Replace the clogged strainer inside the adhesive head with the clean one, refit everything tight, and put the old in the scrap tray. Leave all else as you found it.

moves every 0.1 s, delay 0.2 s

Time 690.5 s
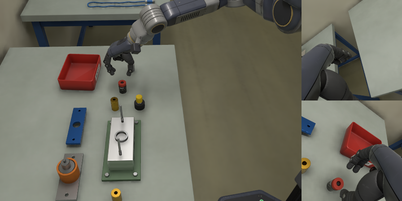C545 R475669448500600500403500523042t515519624i524575626m506576625r490540566l479539560e570611479 L531623269500600500598500518096t515512623i521394624m504394625r487393622l472396602e601629243

hold
hold
R502509500
R502518500
R502521500
R502521500e499509496
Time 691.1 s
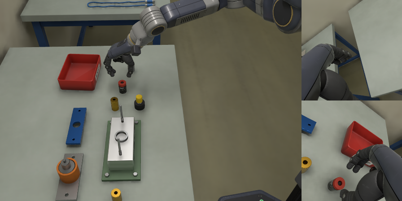C545 R475671447500600500403500523042t515519624i524575626m506576625r490540566l479539560e571612479 L531623269500600500598500518096t515512623i521394624m504394625r487393622l472396602e601629243

R501516500
R501510500
R501505499
hold
hold
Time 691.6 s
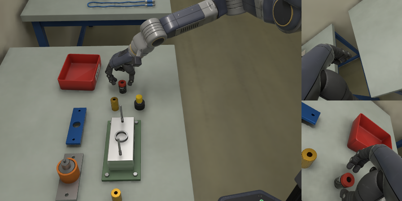C545 R475681447500600500403500523042t515519624i524575626m506576625r490540566l479539560e571617477 L531623269500600500598500518096t515512623i521394624m504394625r487393622l472396602e601629243

Rt500504500i500495500m500496500
Rt500505500i500494500
Rt500505500i500494500m500496500
Rt500504500i500494500m500496500
Rt500504500i500494500m500496500
Rt500504500i500494500m500496500
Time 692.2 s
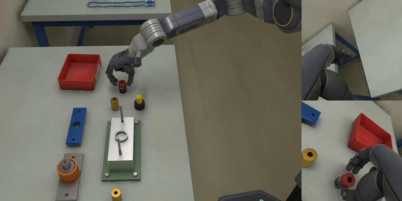C545 R475680447500600500403500523032t515523624i524569626m506571625r490540566l479539560e571617477 L531623269500600500598500518096t515512623i521394624m504394625r487393622l472396602e601629243

Rt500504500i500494500m500496500
Rt500499500i500499500m500496501
Rt500499500m500496500
Rm500495500
Rt500503499i500497499m500499499
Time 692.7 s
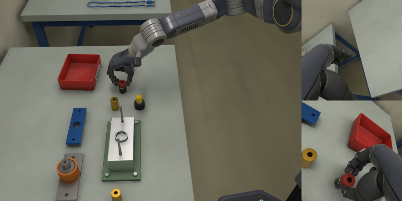C545 R475680447500600500403500523024t515525625i524564626m506566626r490540566l479539560e571617477 L531623269500600500598500518096t515512623i521394624m504394625r487393622l472396602e601629243

Rt501511498i499493499m500497499r500500499l500500499
Rt502519495i499490497m500494497r500500497l501500497
R501498500t502516496i499492498
R501492501r500500497
R502486503500502500500r500500497l501501497
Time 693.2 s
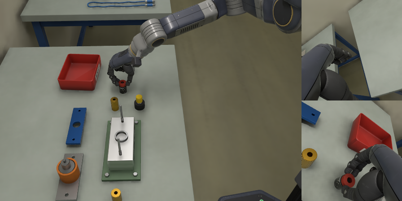C545 R475680447500600500403500523021t515527624i524562626m507564625r490540564l479539558e571617477 L531623269500600500598500518096t515512623i521394624m504394625r487393622l472396602e601629243

R505484515500511500500
R508484529500520500500r500500497e505496503
R510488539500529500500r500500497l500500498e504498502
R511493544501534500500e501502500
R511496542501530500500t502516496i498491497m499493497r500501497l500500498e500502499
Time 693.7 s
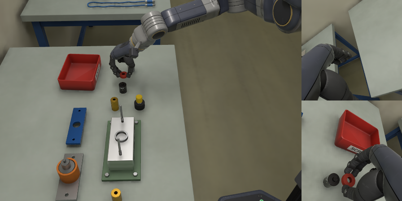C545 R477673457500600500410500544021t515527624i524562626m507564625r490540560l479540554e573615478 L531623268500600500598500518096t515512623i521394624m504394625r487393622l472396602e601629243

R509496536500522500500t502518495i498490496m499492497l500501498
R506497524500513500500t502516496i498491497
R504499513t502514496i498493497m500494498r499501499
R503499506r499501499l500501499
R502499501501500500500
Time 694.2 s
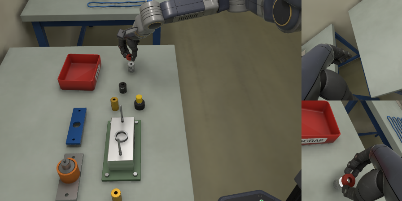C545 R481671475500600499436500577020t514527624i524561625m506564625r490541557l479541552e575616478 L531623269500600500598500518096t515512623i521394624m504394625r487393622l472396602e601629243

Ri499492498r500501499
Rr500501499
R501499500
hold
R501501501
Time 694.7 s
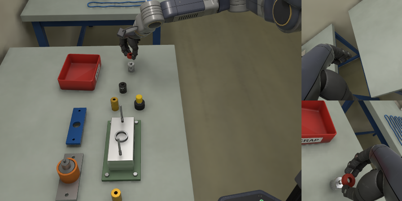C545 R481671476500600500436500577021t515527624i524562625m506564625r490542556l478542551e575616478 L531623269500600500598500518096t515512623i521394624m504394625r487393622l472396602e601629243

R500504502
R500508502
R501511501
R501512500
R501511500e498502499
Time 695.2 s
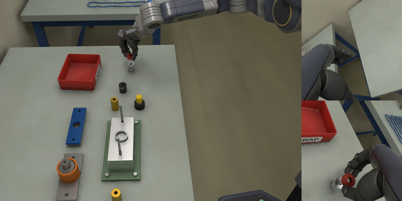C545 R481673477500600500436500577021t515527624i524562626m506564625r490543556l478542551e575617478 L531623269500600500598500518096t515512623i521394624m504394625r487393622l472396602e601629243

R501510500
R501509500
R501507499
hold
hold
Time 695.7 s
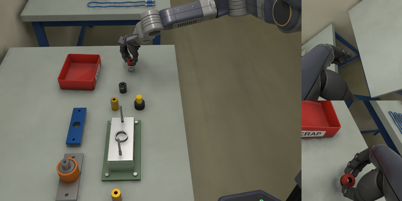C545 R481680477500600500436500577021t515527624i524562626m506564625r490543556l478542551e575619477 L531623269500600500598500518096t515512623i521394624m504394625r487393622l472396602e601629243

Rt501511497i499494498m500495498
Rt500504499i500498499m500498499
Rt500499500i500501500m500501500
Rt500498500i500502500m500502500
Rt500497500i500504500m500503500
Rt500496500i500504500m500504500
Rt500492500i500512500m500509500r500500503l500499504
Rt501495500r500499504l500499503
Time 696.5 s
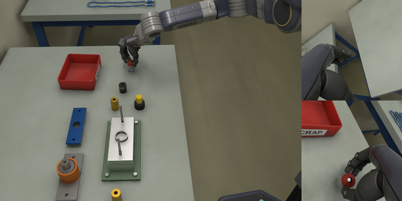C545 R481681477500600500436500577028t514523624i524566625m507567625r490543556l478542551e575620477 L531623269500600500598500518096t515512623i521394624m504394625r487393622l472396602e601629243

Ri499507500r500498507l501498506
Rr500499504l500499503
R501500500r500500504
R501506500499502500500r500500502l500500502
R502512500499504500500r500500502
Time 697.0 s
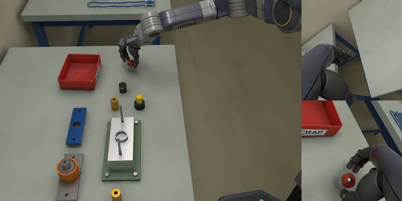C545 R481681477500600500436500577042t515518624i523575625m507575625r490541563l478540556e575620477 L531623269500600500598500518096t515512623i521394624m504394625r487393622l472396602e601629243

R502508500500503500500r500500502
Rr500500502l501500502
hold
Rt500504500i500496500m500496500r500499501
Ri500495500m500495500
Rt500504500i500495500
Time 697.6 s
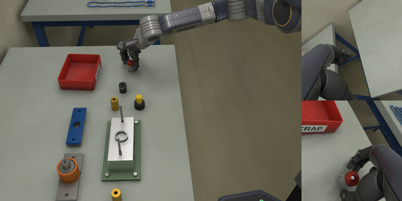C545 R481684477500600500439500580042t515518624i523575625m507575625r490541566l479539559e574622476 L531623269500600500598500518096t515512623i521394624m504394625r487393622l472396602e601629243

Rt500504500i500495500m500495500
Ri500495500m500495500
Rt500503500i500495500m500495500
Rt500503500i500495500m500495500
Rt500504500i500495500m500495500
